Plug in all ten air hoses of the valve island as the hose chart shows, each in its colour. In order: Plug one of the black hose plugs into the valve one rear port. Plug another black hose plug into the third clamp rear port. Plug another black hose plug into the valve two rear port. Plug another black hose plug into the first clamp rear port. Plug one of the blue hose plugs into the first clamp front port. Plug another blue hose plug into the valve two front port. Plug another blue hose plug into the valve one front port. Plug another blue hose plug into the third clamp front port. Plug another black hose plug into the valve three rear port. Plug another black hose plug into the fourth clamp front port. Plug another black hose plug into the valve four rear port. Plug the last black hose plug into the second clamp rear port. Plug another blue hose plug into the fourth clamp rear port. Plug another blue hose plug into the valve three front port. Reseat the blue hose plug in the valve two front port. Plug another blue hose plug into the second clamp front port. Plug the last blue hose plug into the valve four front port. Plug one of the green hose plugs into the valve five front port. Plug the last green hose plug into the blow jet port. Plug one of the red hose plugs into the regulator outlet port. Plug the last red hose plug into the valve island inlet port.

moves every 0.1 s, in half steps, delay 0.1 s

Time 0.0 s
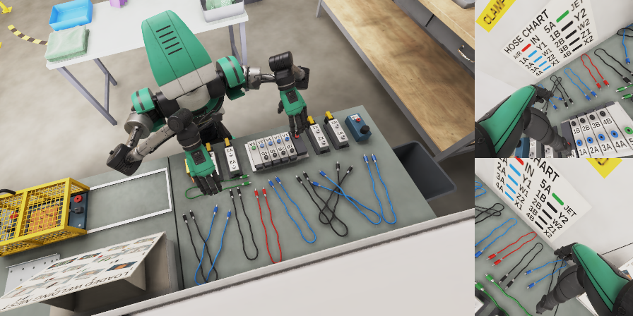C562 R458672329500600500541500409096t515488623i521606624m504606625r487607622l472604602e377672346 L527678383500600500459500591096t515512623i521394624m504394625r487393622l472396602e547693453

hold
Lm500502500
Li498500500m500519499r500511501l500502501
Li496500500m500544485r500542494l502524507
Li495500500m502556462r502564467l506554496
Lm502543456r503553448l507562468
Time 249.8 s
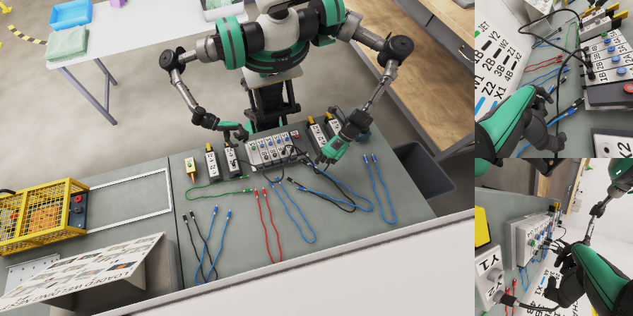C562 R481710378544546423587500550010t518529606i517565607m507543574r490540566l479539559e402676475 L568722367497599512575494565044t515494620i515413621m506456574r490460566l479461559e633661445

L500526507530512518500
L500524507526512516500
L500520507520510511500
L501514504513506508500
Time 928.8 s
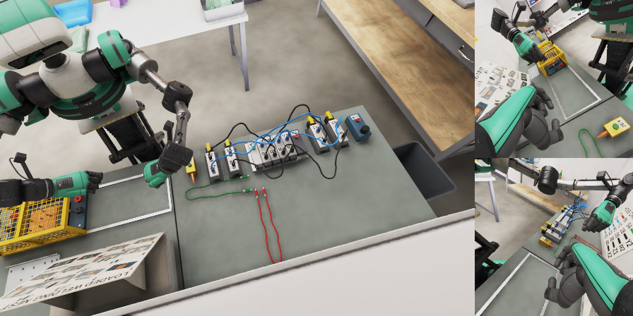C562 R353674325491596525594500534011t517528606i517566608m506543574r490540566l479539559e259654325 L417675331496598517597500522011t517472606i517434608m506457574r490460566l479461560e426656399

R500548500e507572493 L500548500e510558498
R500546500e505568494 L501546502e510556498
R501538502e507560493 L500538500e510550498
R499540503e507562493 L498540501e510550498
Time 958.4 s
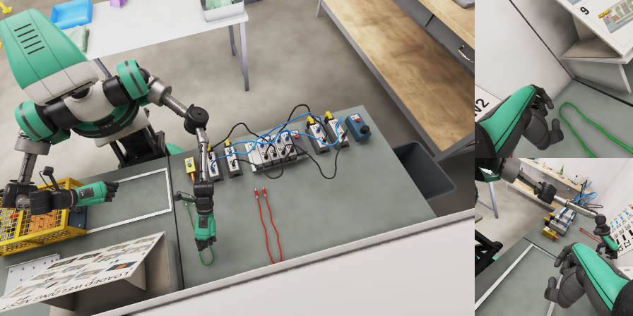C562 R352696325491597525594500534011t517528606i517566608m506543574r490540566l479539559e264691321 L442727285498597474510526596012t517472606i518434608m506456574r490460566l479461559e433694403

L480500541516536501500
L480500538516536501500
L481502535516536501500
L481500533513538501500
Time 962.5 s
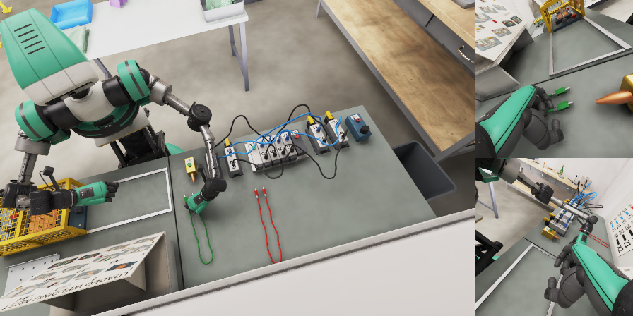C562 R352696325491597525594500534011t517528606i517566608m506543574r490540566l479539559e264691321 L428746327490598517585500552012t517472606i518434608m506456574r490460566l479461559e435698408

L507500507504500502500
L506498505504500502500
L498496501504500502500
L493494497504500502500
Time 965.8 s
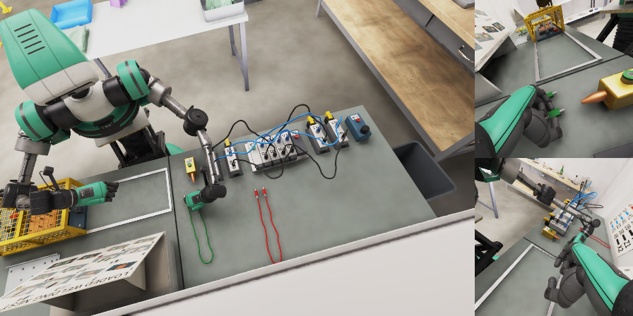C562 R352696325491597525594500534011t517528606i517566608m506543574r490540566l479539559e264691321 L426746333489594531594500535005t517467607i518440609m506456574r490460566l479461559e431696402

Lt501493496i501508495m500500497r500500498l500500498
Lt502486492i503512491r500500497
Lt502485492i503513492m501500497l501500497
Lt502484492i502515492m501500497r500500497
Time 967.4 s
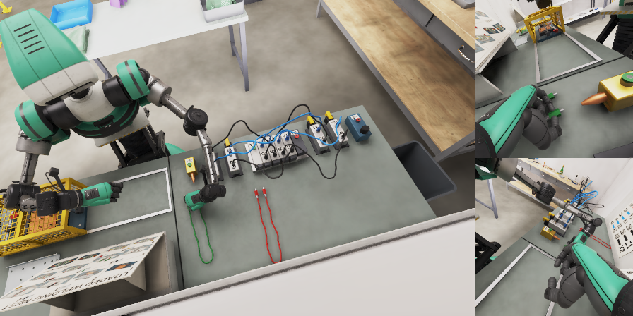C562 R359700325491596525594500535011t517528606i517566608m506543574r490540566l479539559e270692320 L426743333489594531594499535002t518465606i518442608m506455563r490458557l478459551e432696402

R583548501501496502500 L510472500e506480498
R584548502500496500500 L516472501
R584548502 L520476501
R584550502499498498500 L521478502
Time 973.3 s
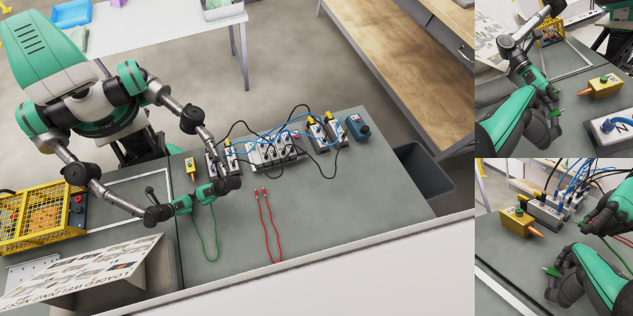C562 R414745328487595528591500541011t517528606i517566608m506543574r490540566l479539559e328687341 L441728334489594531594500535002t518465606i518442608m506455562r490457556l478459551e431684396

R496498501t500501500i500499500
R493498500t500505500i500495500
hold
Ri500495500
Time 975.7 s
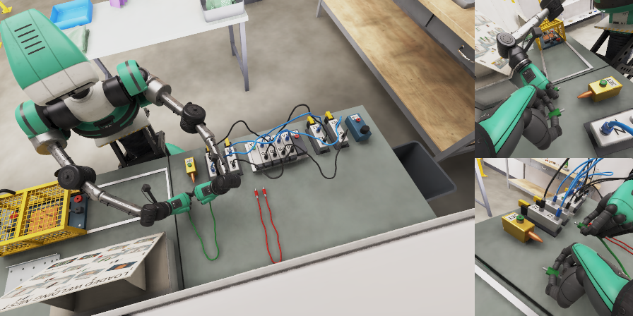C562 R414735328488596526591500541002t518533607i518558608m506545563r490542556l478542551e321683334 L441720334490595528594499535002t518465606i518442608m506455562r490457556l478459551e434682399

R486396512480504492500 L497430507477496492500
R483398514479504490500e440446456 L497438509474496491500
R481396511479504490500t500510495i502490495m500501499r500501499 L500440510473496492500e532494556
R480404506480504492500t500512494i502489494 L498448511474498491500
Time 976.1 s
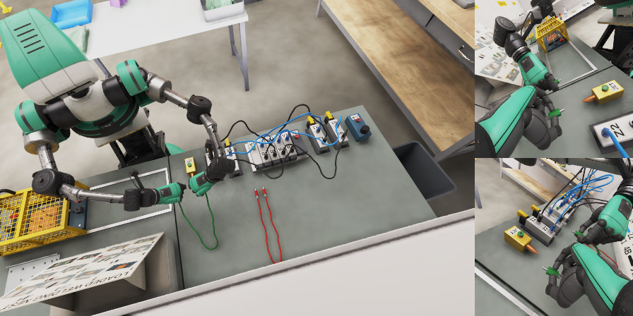C562 R411714329495599511593501538002t518534606i518557608m506545563r490542556l478542551e310672325 L441707335496599511593499537002t518465606i518442608m506455562r490457556l478459551e440681409

R480416502483504493500t501513493i503487493 L498456511478498493500
R483436500487502495500t501515492i503486491 L498468511482498495500
R487454499491502497500t501516491i504484490 L498478508486498497500
R493472500t501515491i504485490 L499488503492500498500
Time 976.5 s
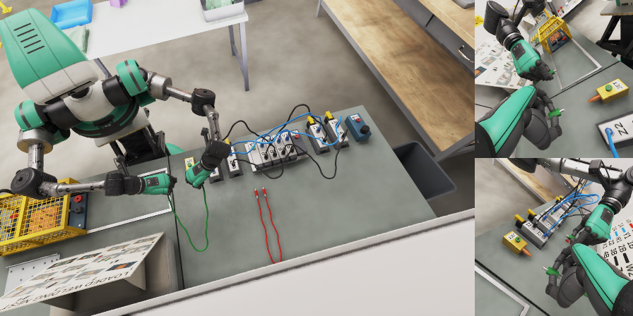C562 R408701329499600501593500536002t518534607i518557609m506545563r490543556l478542551e304665322 L441700336501600498592500539002t518465606i518442608m506455562r490457556l478459551e443681417

R497486499497500499500t500511494i502489493 L501494502
Rt500508496i502492495 L500498500
hold
hold
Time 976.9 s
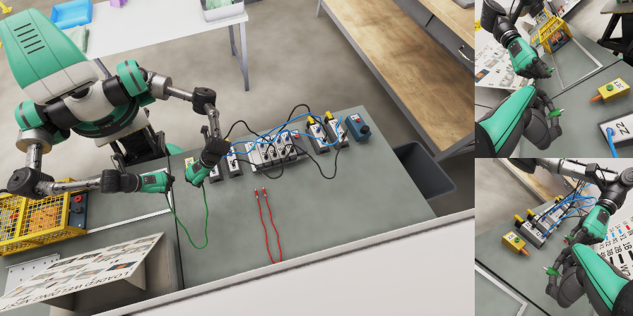C562 R407699329500600500593501536003t518534607i519557609m506545563r490543556l478542551e303664322 L441699336501600497592501538002t518465606i518442608m506455562r490457556l478459551e443681418

hold
hold
hold
hold
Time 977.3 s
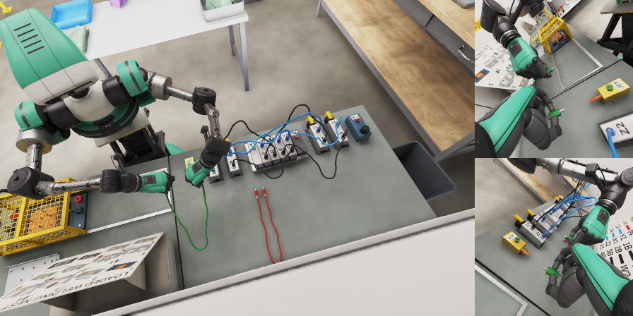C562 R407699329500600500593501536003t518534607i519557609m506545563r490543556l478542551e303664322 L441699336501600497592501538002t518465606i518442608m506455562r490457556l478459551e443681418

R500490500e501502502 L500490500499500498500e497498499
R500476500e503506508 L501476502e492492496
R498462501499500498500e506500513 L499460503e485480493
R498452504e507492517 L498450504e482468491
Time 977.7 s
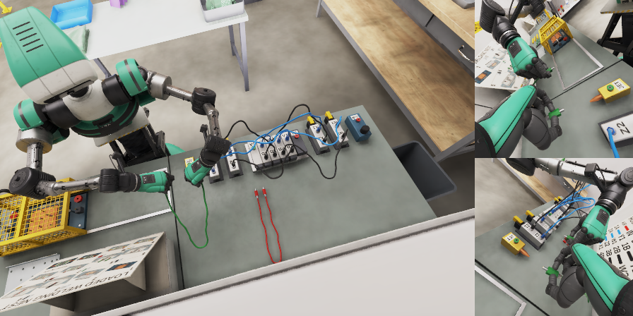C562 R408695329500600500593500536003t518534607i519557609m506545563r490543556l478542551e304664323 L441695336501600496592500538002t518465606i518442608m506455562r490457556l478459551e442679416

R497442502e510484522 L497442502e482462488
R498450501e509478520 L498452501e484462491
R500458500e508474519 L500458500e487462495
R502464499e507474517 L502464499e486464497
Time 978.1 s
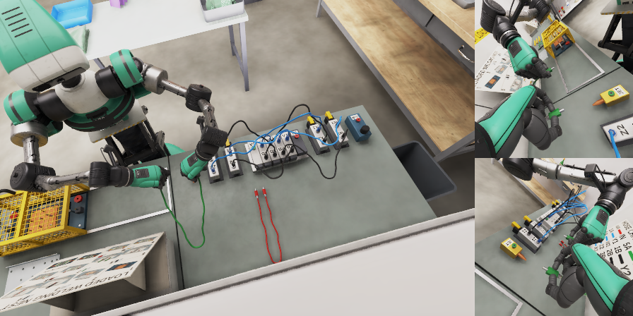C562 R407685329500600499593500536003t518534607i519557609m506546563r490543556l478542551e306660327 L441685337501600496592500539002t518465606i518442608m506455562r490457556l478459551e439671414

R500462500e507472517 L500462500499500498500e488462496
R500460500e504470517 L500460500e486460497
R498460501e504468517 L498458501e488458496
R501458502e506468515 L498458501e487458495
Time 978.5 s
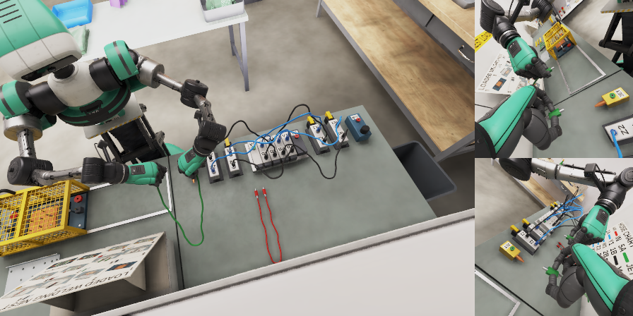C562 R407676329500600499593500536003t518534607i519557609m506546563r490543556l478542551e307654331 L441677336502600496592500538002t518465606i518442608m506455562r490457556l478459551e436663414

R500462500e506470515 L500462500e488458496
R500460500e506468515 L502462499e488456496
R500460500e506466515 L500460500e487456495
R500454500e507464517 L500454500e485454493
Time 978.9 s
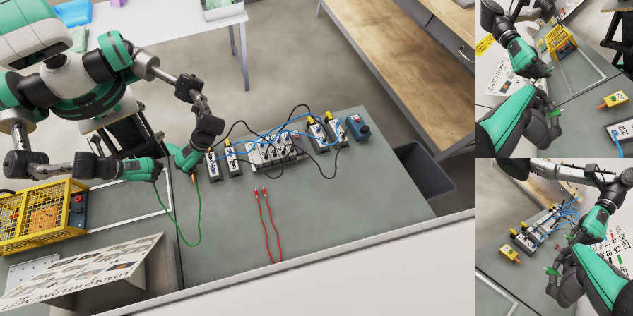C562 R407668329500600499593500536003t518534607i519557609m506546563r490543556l478542551e308647334 L441669336502600496592500538002t518465606i518442608m506455562r490457556l478459551e434654413

R500454500e507464517 L500454500i504517488e487452492
R500458500e510468518 L499456498500500500500e487454492
R500468500e509474516 L499466498e487460495
R499478498e506482515 L499478498e488470496
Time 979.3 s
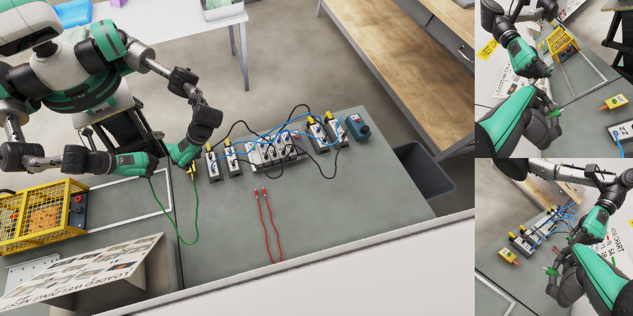C562 R407660329500600499593500536003t518534607i519557609m506546563r490543556l478542551e310641337 L441660336502600496592500539002t518466606i518442608m506455562r490457556l478459551e431645411

hold
R500500500
hold
hold
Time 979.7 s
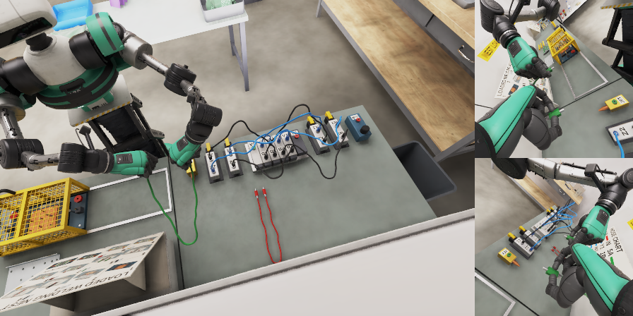C562 R407660329500600499593500536003t518534607i519557609m506546563r490543556l478542551e310640339 L441660336502600496592500538002t518466606i518442608m506455562r490457556l478459551e430644411

L500496500501500502500
hold
R497496499497502499500 L498496501501496497500
R494494499493506500500 L498494501498492490500e510504518
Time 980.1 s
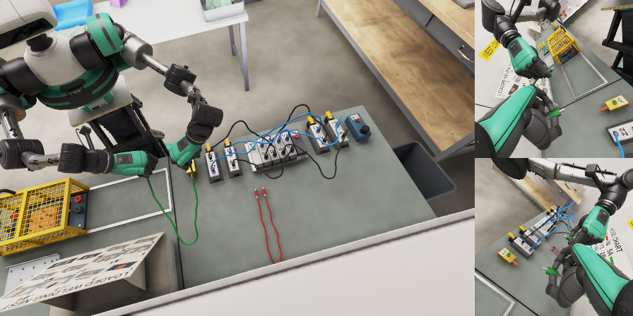C562 R407659329500600499593500536003t518534607i519557609m506546563r490543556l478542551e310640338 L441660336502600497592500539002t518466606i518442608m506455562r490457556l478459551e430643411

R492492498486510497500 L497492499495486482500
R488490501478512496500 L495490496494480477500
R484490499475514495500 L492490496492476474500
R483490497473516497500 L491490497492476471500
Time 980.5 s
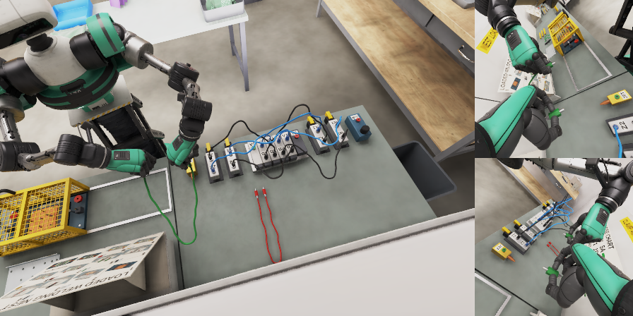C562 R405658328502599486596502528003t518534607i519557609m506546563r490543556l478542551e306641336 L441658335517598494585488551002t518466606i518442608m506455562r490457556l478459551e432646416

R482490495473516497500t500509495i502490494 L489490495492476471500e514504527
R481490494473516497500t500511494i502488493 L490490492492476471500
R480490492473516497500t500513493i501487491 L490490492492476471500
R480488492473516497500t501514492i500486490 L488488494492476471500
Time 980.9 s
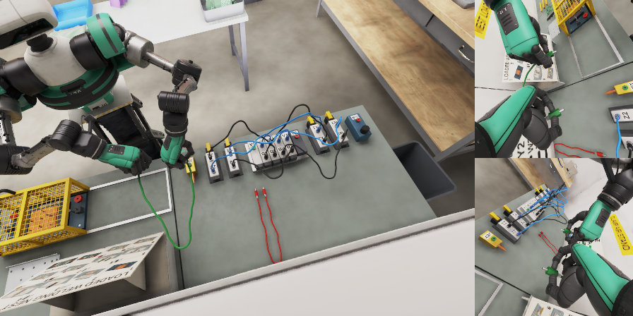C562 R402656326502595468599504516002t517534607i524557609m506546563r490543556l478542551e300641333 L440657334538593494572475565002t518466606i518442608m506455562r490457556l478459551e434647421

R480488492473514497500t502516491i498485490 L488488494492476471500
R480490492473514497500t503517490i498484489 L487488492492476471500
R477490492473514497500i503483489 L487488492492476471500
R476490490473516497500t503513493i503487491 L485490493492476471500
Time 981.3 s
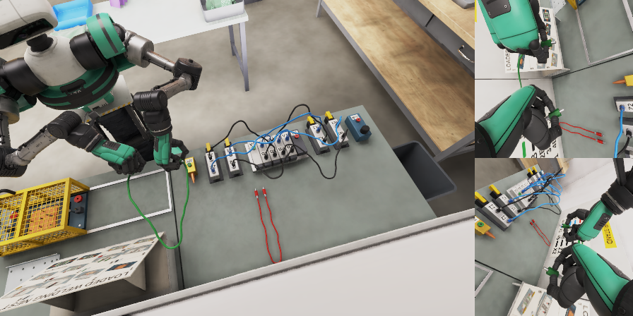C562 R398654324500587451600503505002t516534607i519557609m506546563r490543556l478542551e296640332 L439654333556583498554466577002t518466606i518442608m506455562r490457556l478459551e435646421

R475488488472512495500i502486491 L485490493488482472500
R473488489472506495500t503515491i504485489 L483490493481492472500
R470488489469502494500t502514492i503486490 L483488493476498473500
R469488487469502494500t502513493i503487492 L480488492473500472500
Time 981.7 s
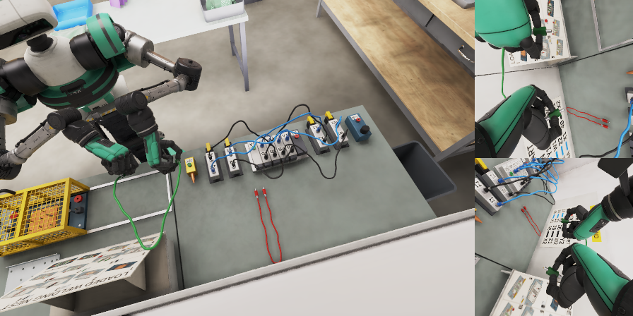C562 R392651321500576434600499500002t517534606i518557609m506546563r490543556l478542551e291640330 L436652331571570494540466585002t518466606i518442608m506455562r490457556l478459551e435647422

R467488484469502494500i503486491 L478486493473502472500
R465488481471502496500i502487492 L475488493473502472500e498522511
R464488479469502497500t502511494i503489493 L474486491473502472500
R464488479468502496500t501507496i500492495 L472490488473500472500
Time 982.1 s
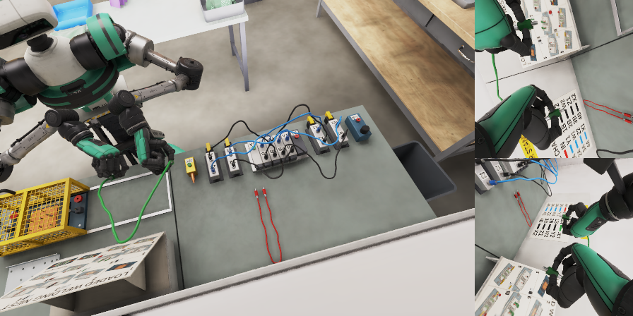C562 R385648316502560420600496499002t517534607i524557608m506546563r490543556l478542551e283641328 L432649329583553482535475590002t518466606i518442608m506455562r490457556l478459551e435651425

R464488479469500494500t502509495i497491494 L472488488473502472500
R461492479471500496500t502508496i497492495 L472490488473502472500
R460492477471502496500i500492495 L473492489475504474500
R461494479469502494500 L472494491477508477500
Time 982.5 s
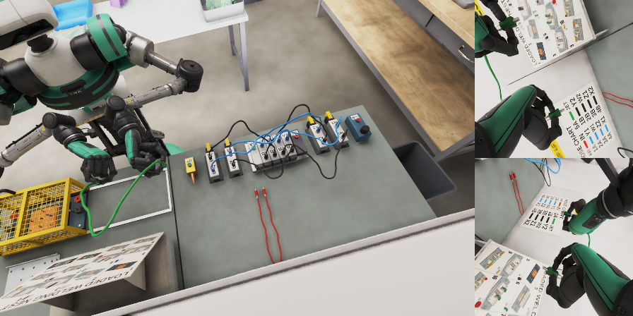C562 R378646311503542409600492500003t517534607i519557608m506546563r490543556l478542551e274641327 L427646326591532473533486593002t518466606i518442608m506455562r490457556l478459551e434654426

R461494479471498496500 L475494493477516482500
R459496480472490498500 L477494494481526486500
R456496479474486501500 L477496494485532489500
R455496480472484502500t502509495 L477494494486536490500
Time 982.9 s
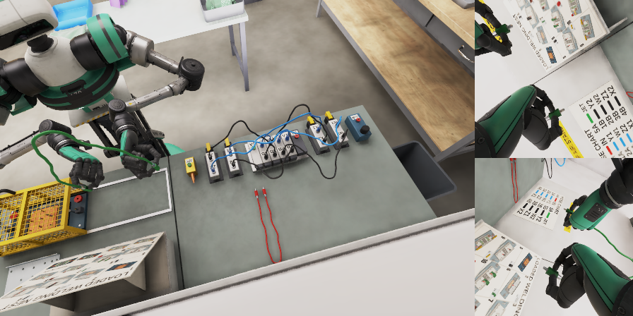C562 R370644307509523403599490507003t518533607i518557608m506546563r490543556l478542551e261642328 L422644323588518456546494589002t518466606i518442608m506455562r490457556l478459551e436655432

R454496479474482501500i501493496 L477494494486536490500
R452498477474482501500 L477494494486536490500
R451498475475484503500t501509495i502492496 L475496493486534490500
R451498475475484503500e419486534 L477498492484534491500
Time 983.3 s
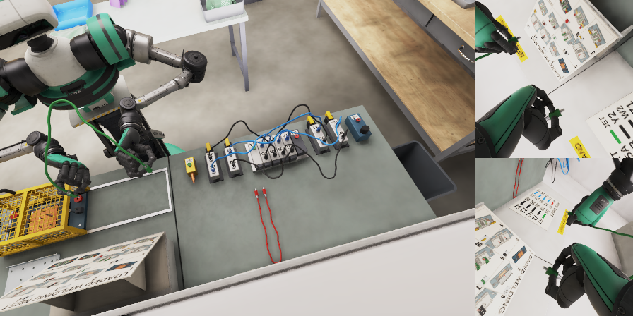C562 R361643303521505402598494520003t518533607i518557608m506546563r490543556l478542551e244642333 L416643321575507434566498575002t518466606i518442608m506455562r490457556l478459551e438654441

R454498476477484502500i501493496 L477500492487532492500
R458498478478486500500i501492496 L478498493488530494500
R467502484483488500500i501493496 L482502495491524494500
R476500487488492501500 L489500495493516497500
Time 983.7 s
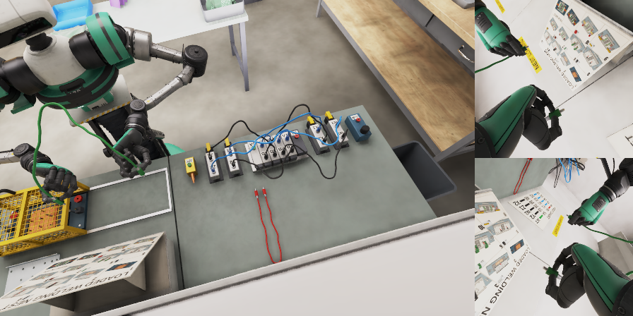C562 R353642298530491405595498530003t518533607i519557608m506546563r490543556l478542551e231640339 L411643319560498420580500560002t518466606i518442608m506455562r490457556l478459551e438653447

R487498492493496500500 L495498496496510498500
R495500496496498501500
L500500500
R500498500
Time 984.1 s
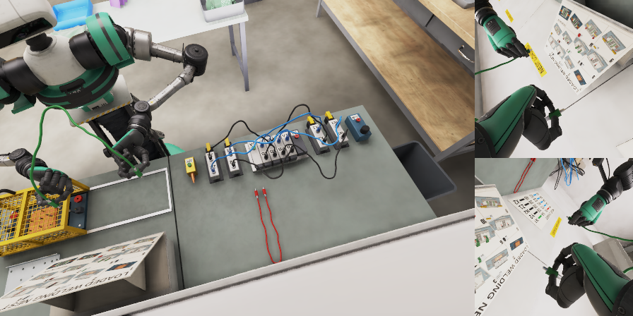C562 R351642297533488406594500533003t518533607i519557608m506546563r490543556l478542551e229640341 L410642318557496418582500557002t518466606i518442608m506455562r490457556l478459551e438653447

hold
hold
B499503500
B498508499
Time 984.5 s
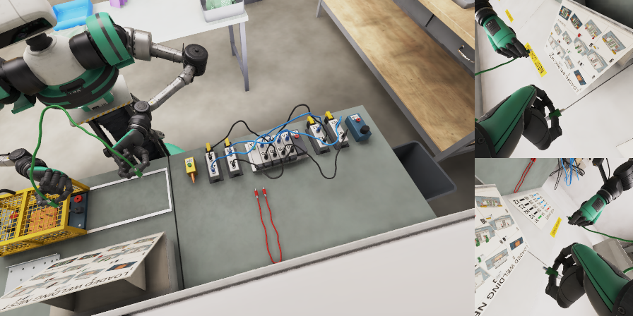C562 R351642297532488406595500533003t518533607i519557608m506546563r490543556l478542551e229639341 L410643319557496418582500557002t518466606i518442608m506455562r490457556l478459551e438653448

B496514499
B495519499
B493525499
B492530498
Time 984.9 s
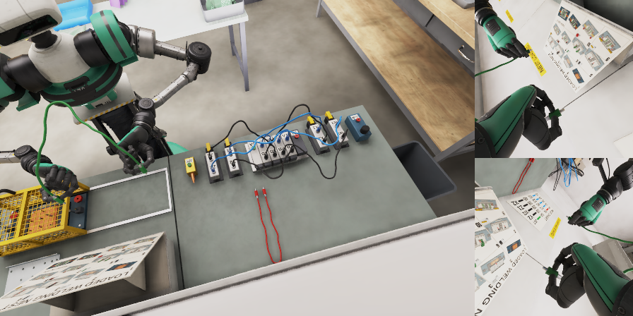C562 R356642302532488406595500532003t518533607i519557608m506546563r490543556l478542551e234639346 L415642323557496418582500557002t518466606i518442608m506455562r490457556l478459551e444653452

B491535498
B490540498
B488544498
B487547498
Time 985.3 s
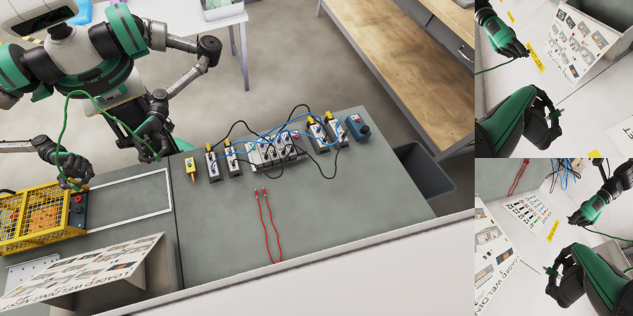C562 R368642312532488406595500532003t518533607i519557608m506546563r490543556l478542551e246639357 L427643333556496417583500556002t518466606i518442608m506455562r490457556l478459551e456653462

B487550497
B486553497
B485555497
B485556497
